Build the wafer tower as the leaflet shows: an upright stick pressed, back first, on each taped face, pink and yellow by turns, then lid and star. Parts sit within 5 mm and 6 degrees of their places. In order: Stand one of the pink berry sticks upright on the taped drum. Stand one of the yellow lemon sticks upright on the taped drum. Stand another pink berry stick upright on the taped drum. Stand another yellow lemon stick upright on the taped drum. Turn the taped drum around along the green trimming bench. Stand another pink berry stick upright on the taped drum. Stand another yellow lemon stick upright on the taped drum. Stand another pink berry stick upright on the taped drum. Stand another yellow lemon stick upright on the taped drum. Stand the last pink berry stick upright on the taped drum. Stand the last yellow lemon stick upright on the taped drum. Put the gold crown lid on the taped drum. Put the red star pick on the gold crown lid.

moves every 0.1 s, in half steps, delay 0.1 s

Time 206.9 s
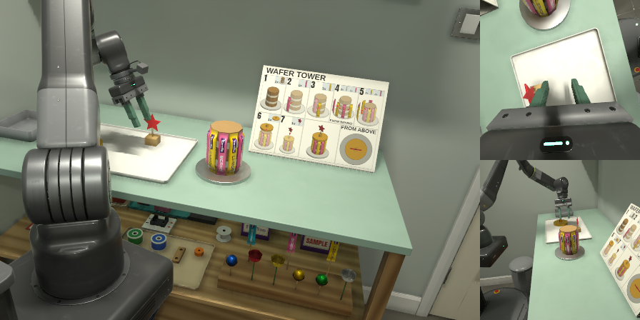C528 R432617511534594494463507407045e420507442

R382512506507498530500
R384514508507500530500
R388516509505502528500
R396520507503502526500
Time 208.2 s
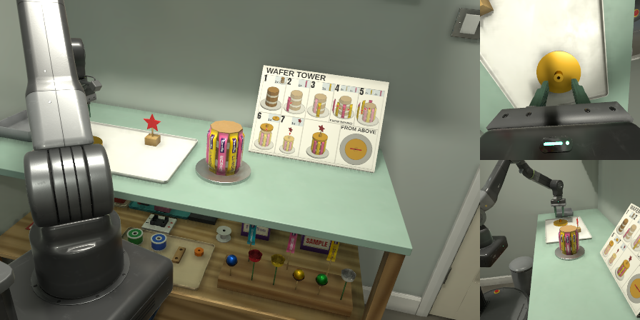C528 R388627515501600500461500408045e407513443

R496546500
R496548500
R500534498
R502522496
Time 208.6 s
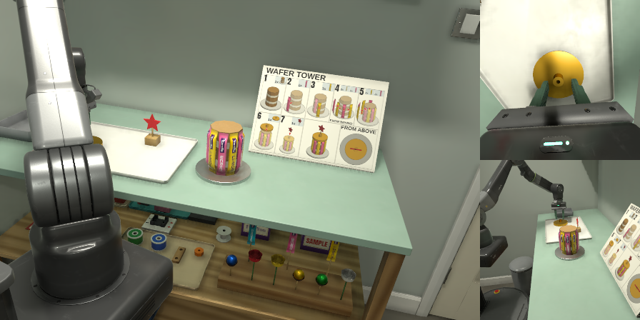C528 R387636515501600500461500408045e405518446

R502514498
hold
R502500498
R502498498500500502470
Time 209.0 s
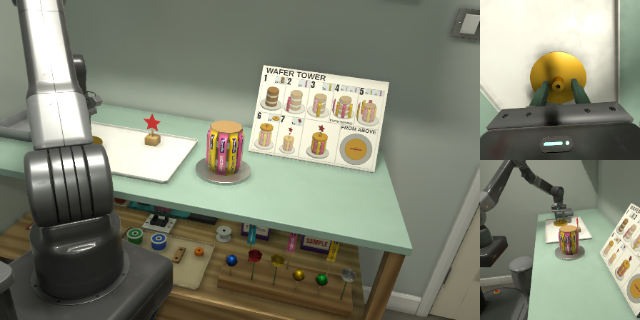C528 R387639515501600500461500408045e404519447

hold
hold
hold
hold
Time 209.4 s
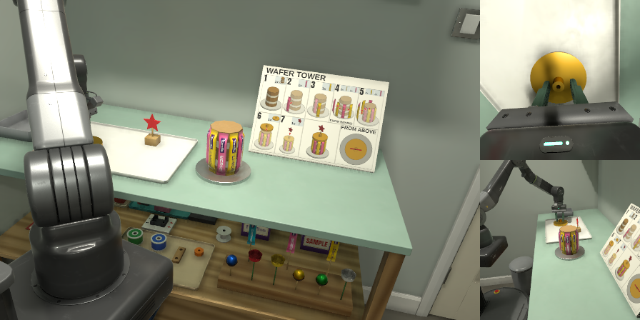C528 R388639515500600500461500408020e405519447

R500498496
hold
hold
hold
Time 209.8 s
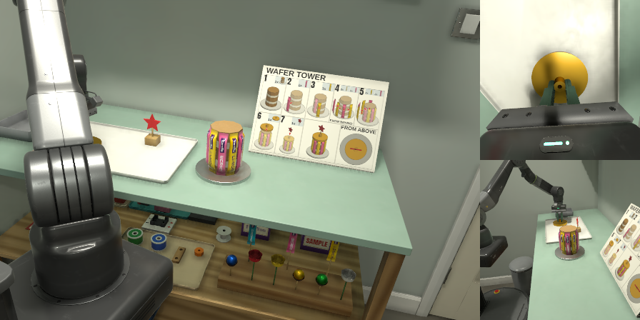C528 R387639515500600500461500408020e404519447

R506478498
R514458497
R528444493
R539440488
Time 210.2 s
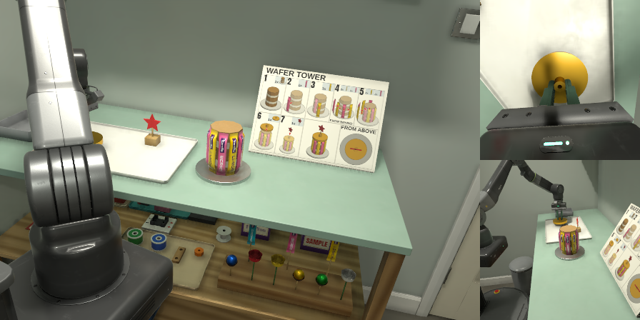C528 R391632514500600500461500408020e408514444

R555440487
R567444487
R578446488
R584448488500500498500
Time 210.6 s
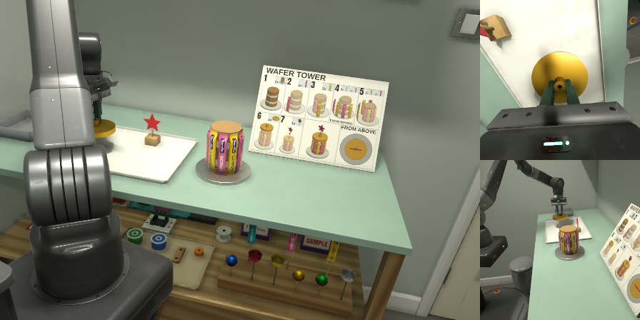C528 R407618512499600500461500408020e417505438

R590452488
R595454483
R597458483
R597460483
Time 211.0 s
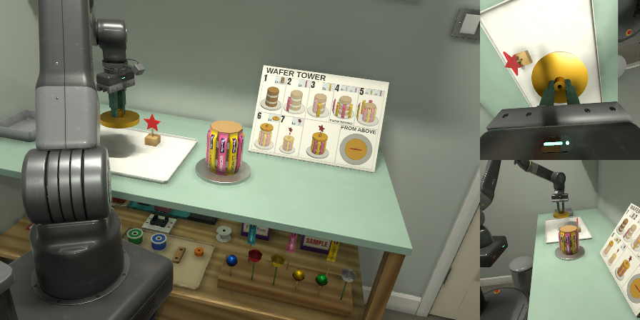C528 R425609509500600500461500408020e428498433

R599460481
R601460479
R599460477
R595462477
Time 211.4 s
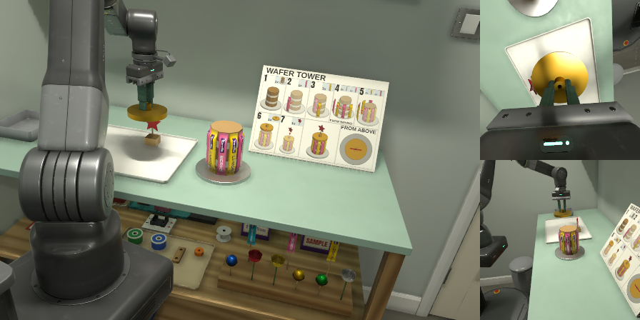C528 R447601505500600500461500408020e438493427

R597468479
R601476481
R605482481
R605486479
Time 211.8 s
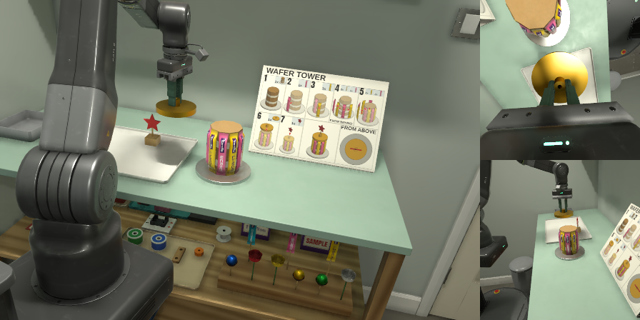C528 R469596501500600500461500408020e447491424

R605490481
R601494483
R593502484
R581508484
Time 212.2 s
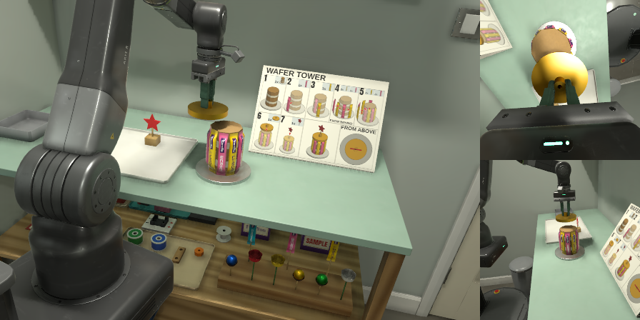C528 R492595498500600500461500408020e456492424

R559514487
R540520490
R520516495
R508506498
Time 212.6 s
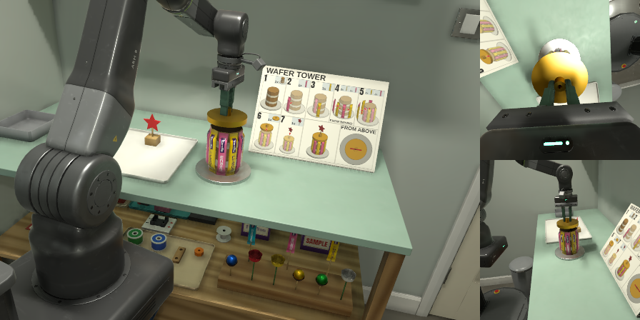C528 R502599496500600500461500408020e461494426

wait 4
R498500498
hold
hold
hold
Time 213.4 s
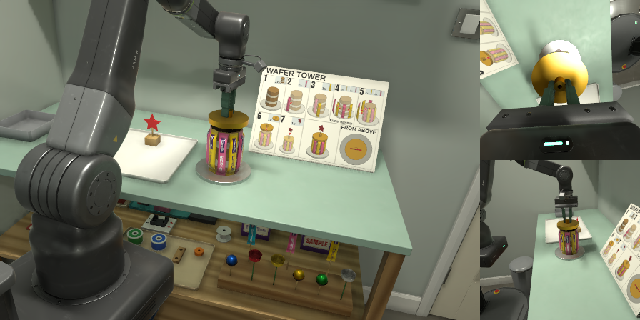C528 R502599496500600500461500408020e461494426

R494504502
R490510506
R492516502
R498518498
R502518498
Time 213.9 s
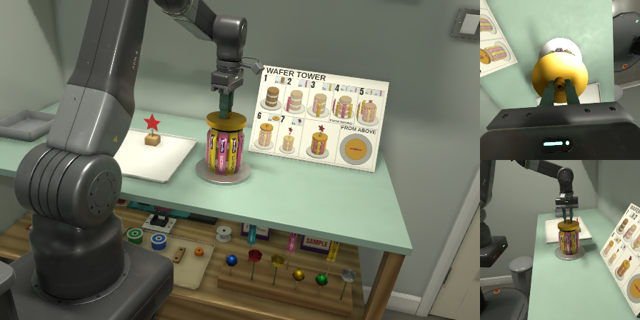C528 R500602497500600500461500408020e461495428

R502516498
R502514498
R502510498
R500506498
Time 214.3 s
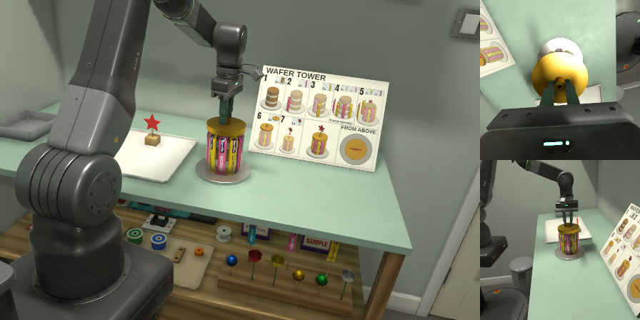C528 R501606497500600500461500408020e462497430

R500502498
hold
hold
R500504498
R500506498
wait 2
R500508496500500500518
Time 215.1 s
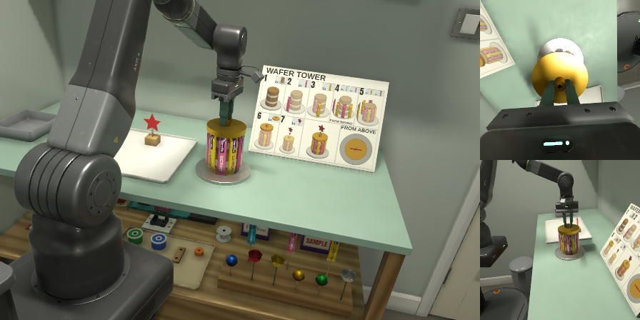C528 R501606497500600500461500408020e462497430

hold
hold
hold
R500504498
hold
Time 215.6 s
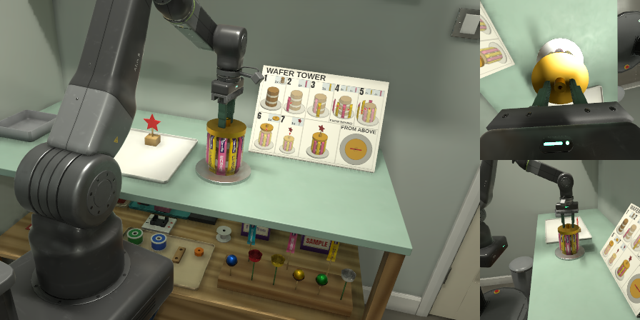C528 R501607497500600500461500408038e462497430

R500498496
R502488496
R502472496
R498456496
R484452505500498498500
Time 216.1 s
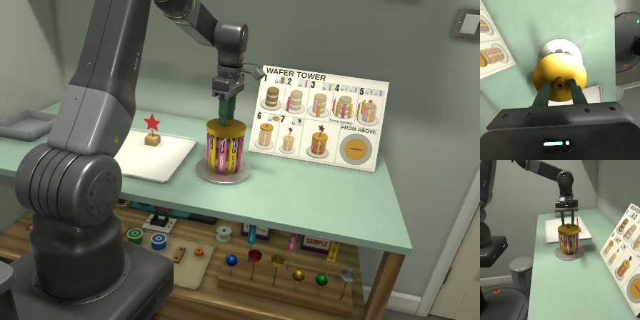C528 R501601497500600500461500408038e461495427

R465458518500496496500
R443474531498494494505
R424494540498492492500
R416508544498492492500
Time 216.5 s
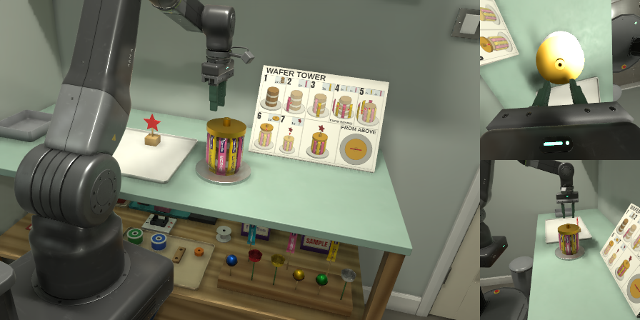C528 R489596503505600499465500406038e455494428

R416512546498492492500
R418516546498492492497
R420518546498492492500
R420522546498492492500
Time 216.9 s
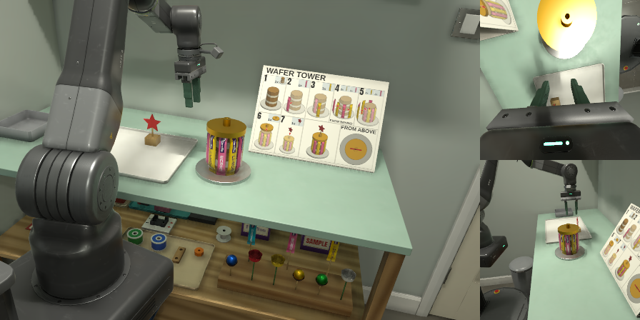C528 R471599513511599497471500404040e446499435

R418524548500492492500
R418526546500492492500
R420524546498492492500
R428524543498492494500
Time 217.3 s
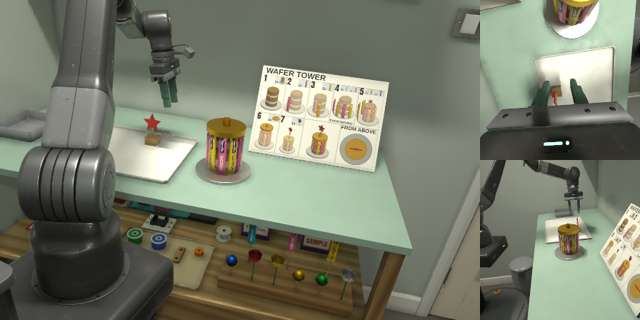C528 R453605524518598496477500403040e435506444

R436526539500494494500
R449526530500494496500
R463526520500496498500
R477522511500498498500
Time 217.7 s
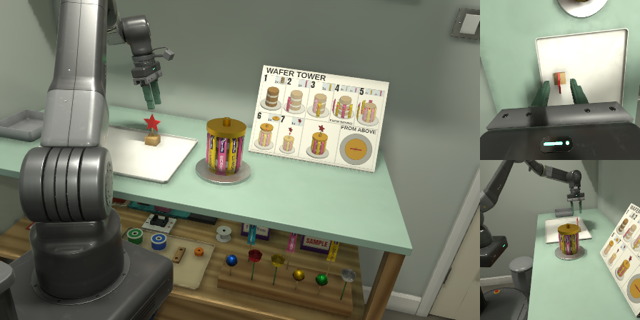C528 R440612532522597495481500402040e428514451

R488512505
hold
hold
hold
R500500498
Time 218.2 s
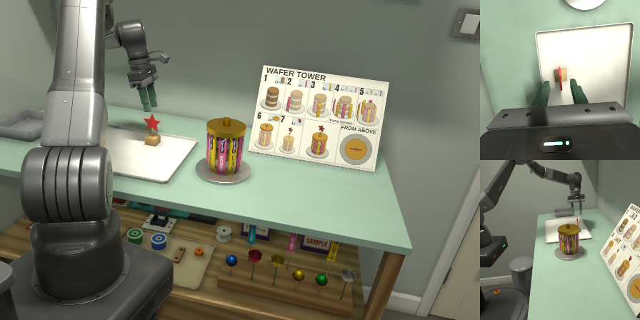C528 R440613532522597496481500402040e427515452

R502500498
hold
hold
hold
R502528498500502500500
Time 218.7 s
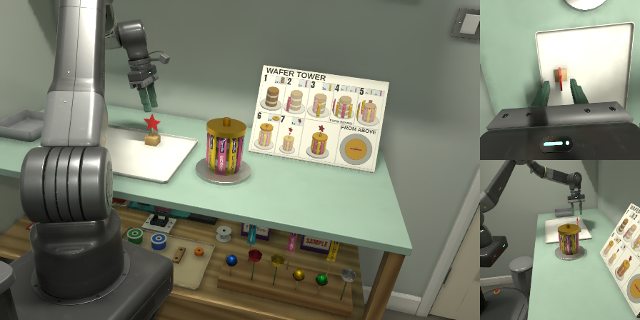C528 R440613533522597496481500402040e427515452

R502554498500504500500
R502552498
R502536496
R502522496
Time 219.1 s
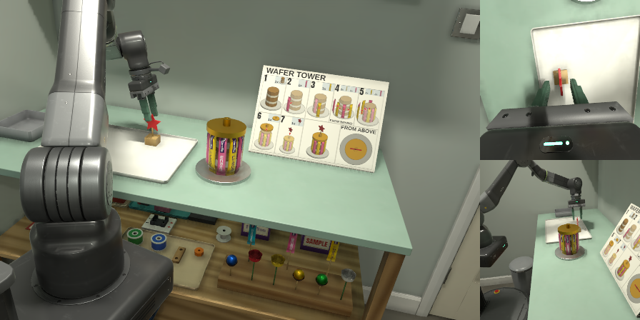C528 R440623533522597495479500402040e427519456

R502516498
R502508498
hold
hold
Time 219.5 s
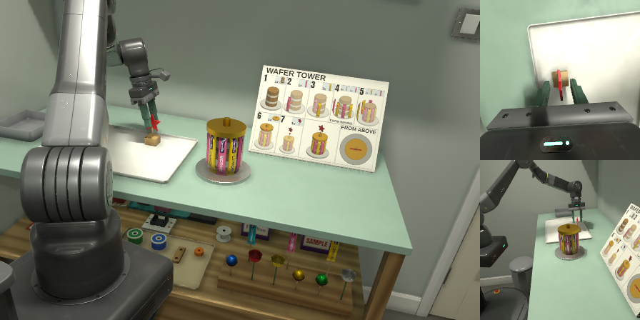C528 R440626532522597495479500402040e427520457

R502498498500500500460
hold
hold
hold
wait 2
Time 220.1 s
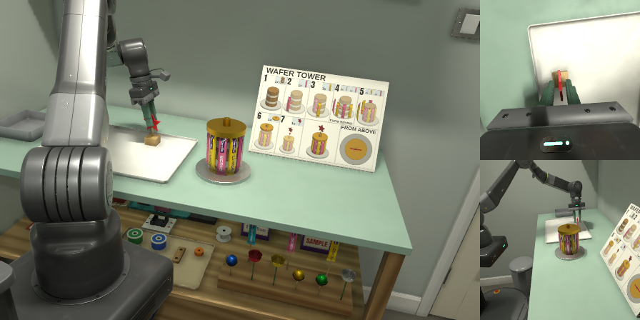C528 R440626532522597495479500402005e427521457

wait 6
R502496496
hold
hold
hold
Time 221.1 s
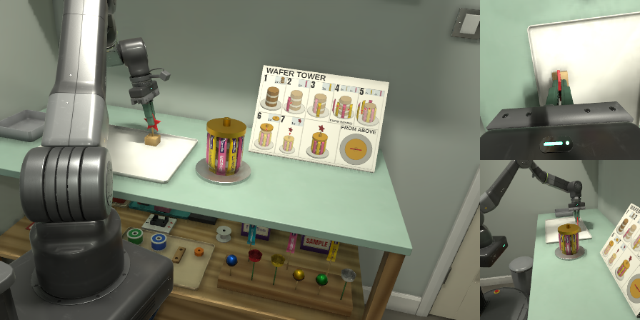C528 R440626532522597495479500402005e427520456

R500494498
R502488498
R502482498
R500476498
R498470496
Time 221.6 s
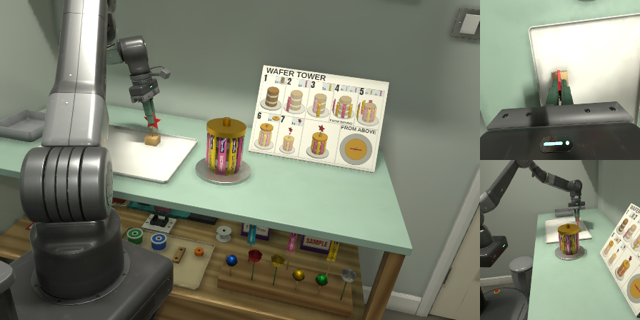C528 R440623532522597495479500402005e427519455

R498464496
R506454496500494500500
R518446491500488502500
R537438478500484502500
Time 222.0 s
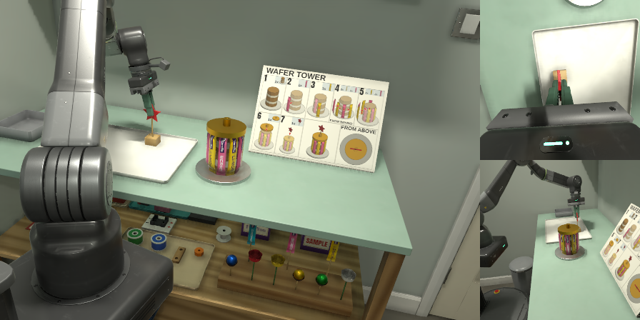C528 R441615532522597496482500402005e428514451

R554438465500480500500
R566440461500476500500
R572444461500474500500
R574448456500474500500
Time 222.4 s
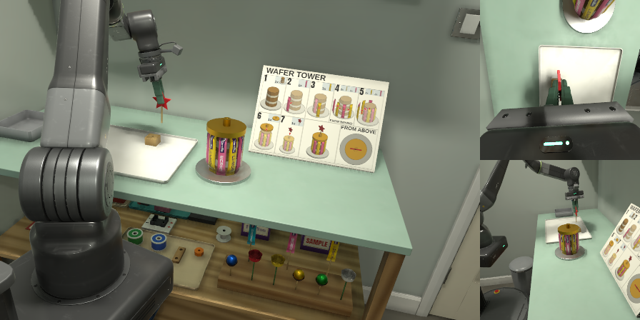C528 R453602525522598500499500400005e436503441

R576450452500474500500
R578450454500474500500
R580452458498474500500
R582456456498476500500
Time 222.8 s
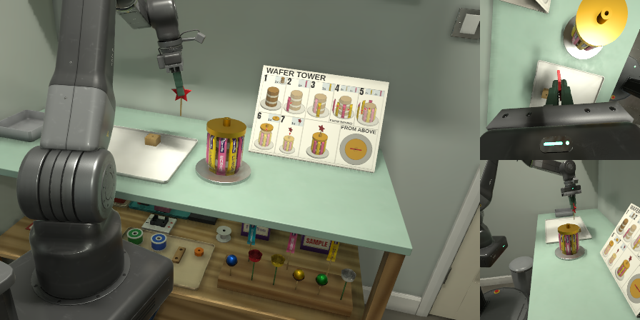C528 R470591516521598504519500402005e444495429

R582460452500476502500
R580460450500474502500
R580464450500474500500
R574474454500478500500
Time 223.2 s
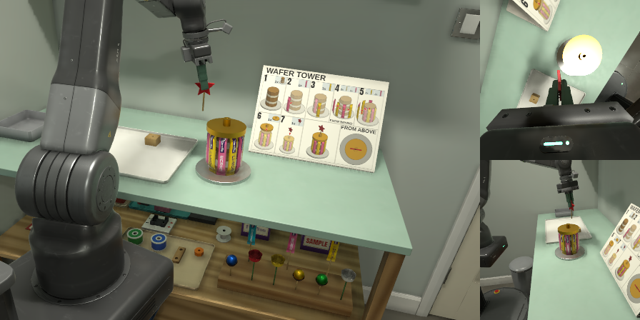C528 R488582506519598508538500408005e451489419

R564486459500482500500
R549498468500486498500
R533506476500490498500
R517508487500494500500
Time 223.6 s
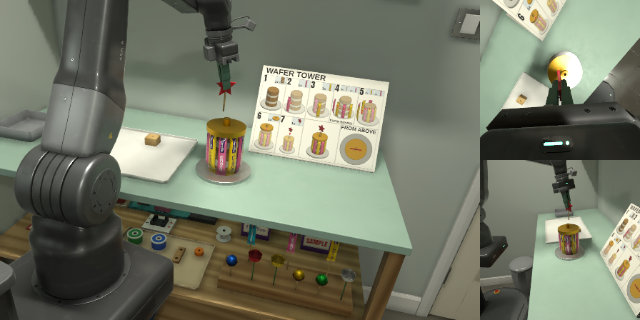C528 R501581498518598510550500413005e454488415

R508504494
hold
hold
hold
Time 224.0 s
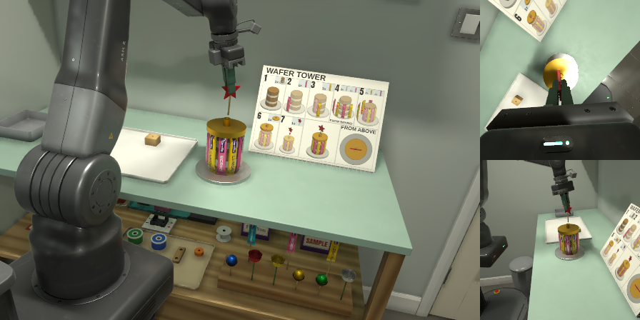C528 R502582497517598511551500414005e455488415

hold
hold
R498498498
hold
R498498498
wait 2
R496504496500498498500
R494508494502498496500
R494510496
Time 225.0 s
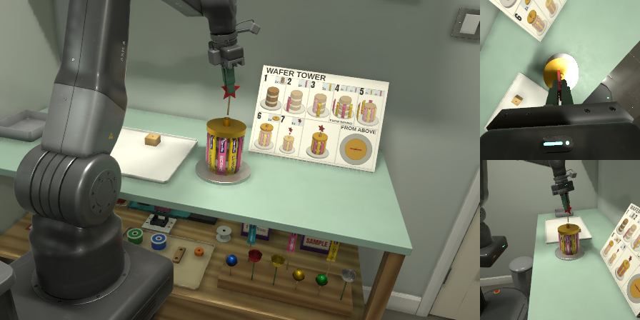C528 R502582497518598511552500415005e454487414

R498510498
R500514498
R500512496
R500506496
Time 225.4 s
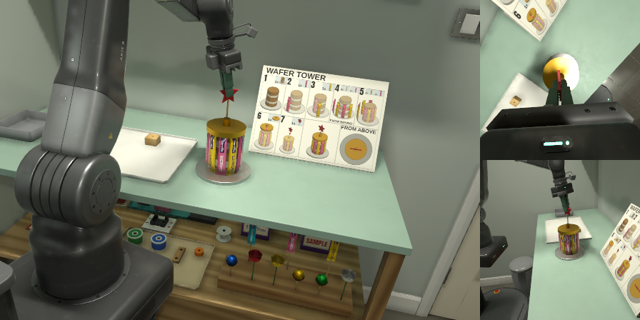C528 R501585497519598511552500415005e454488415

hold
hold
hold
R500506500
R500514500
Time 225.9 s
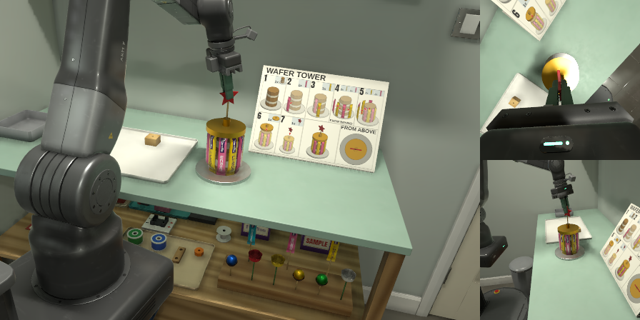C528 R502586497519598511552500415005e455488415

R500516500
R498512498
R498508498
R500506498
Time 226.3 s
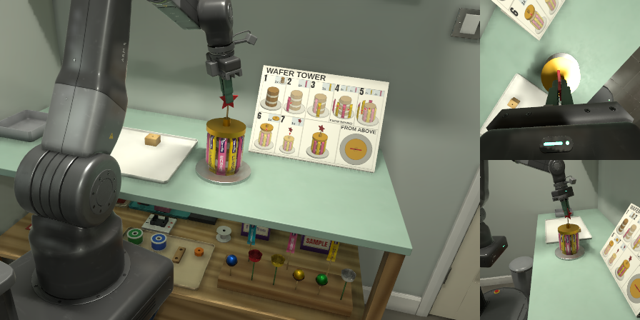C528 R501589497519598511552500415005e455489417

hold
hold
R500504498
R500506498
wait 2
R500506498500500500521
hold
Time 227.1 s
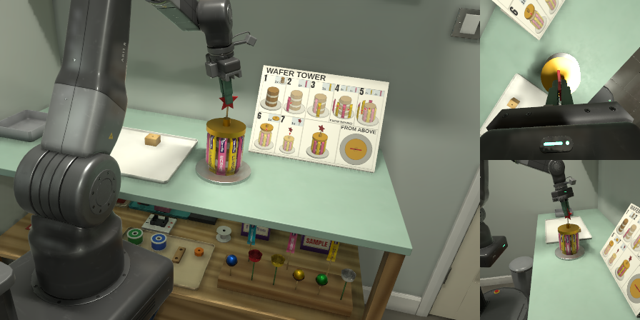C528 R501590497519597512552500415005e455489417

hold
R500504498
hold
hold
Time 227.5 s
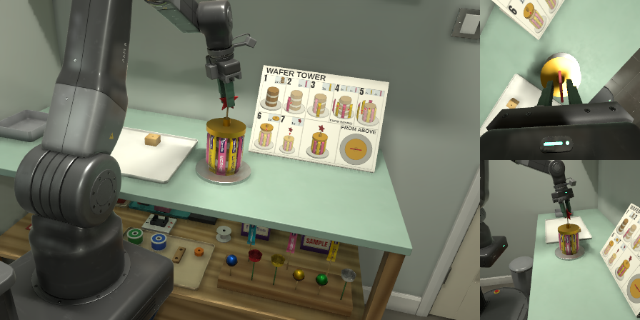C528 R501591497519598512552500415026e455489417

R500492498
R500484498
R498470498
R498456498
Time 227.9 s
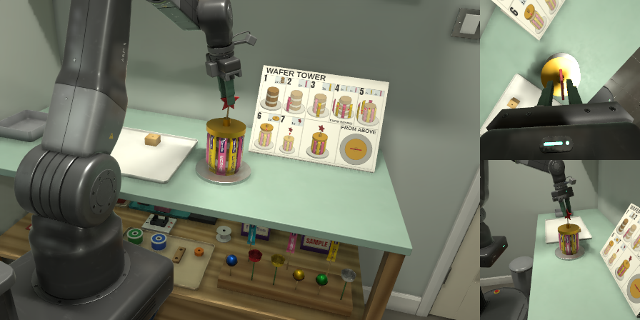C528 R501587497519598512552500415026e455488416

R496442492
R491430482
R482426467
R473430447
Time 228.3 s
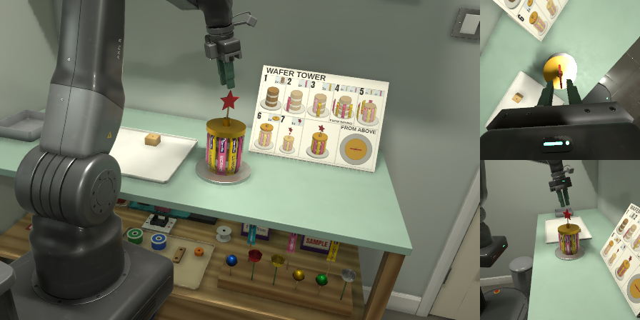C528 R499573493519597512552500415026e452485407

R471442437
R473458435
R480476453
R491490476
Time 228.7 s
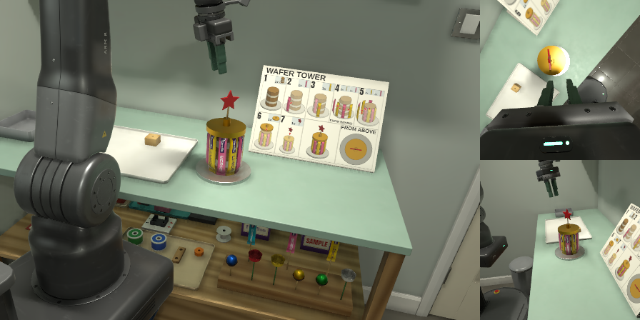C528 R493563480519597512552500415026e448480392

hold
R500500500
hold
hold
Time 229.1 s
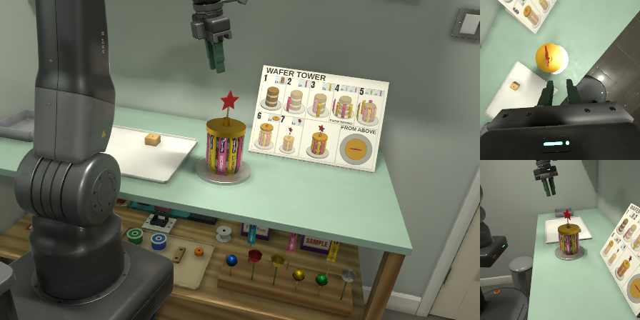C528 R493563480519597512552500415026e448480392

hold
hold
hold
hold
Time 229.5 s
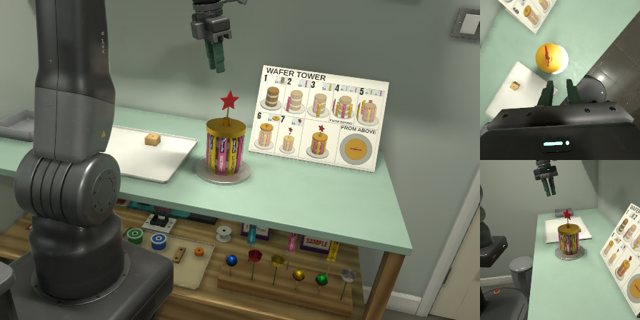C528 R493563480519598512552500415026e448480392

hold
hold
hold
hold
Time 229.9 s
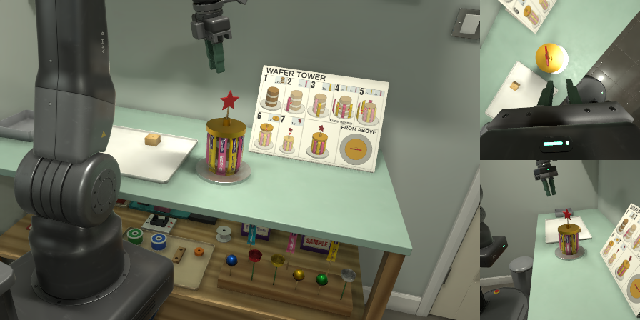C528 R493563480519598512552500415026e448480392

done
